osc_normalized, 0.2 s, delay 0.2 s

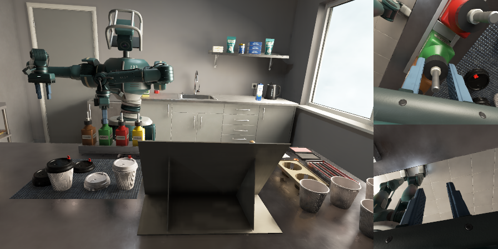R 278 -379 262, 0 0 -100, 1 -100 0, 36. L 365 -48 168, 0 0 -100, 95 32 0, 36. Base. Camera 1457 290 467, -96 7 -27, 6 100 5

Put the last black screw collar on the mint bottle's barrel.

[0.000, 0.000, 0.000, 0.000, 0.000, 0.000, 0.35, 0.000, 0.000, 0.000, 0.000, 0.000, 0.000, 1.00, 0.000, 0.000, 0.000]
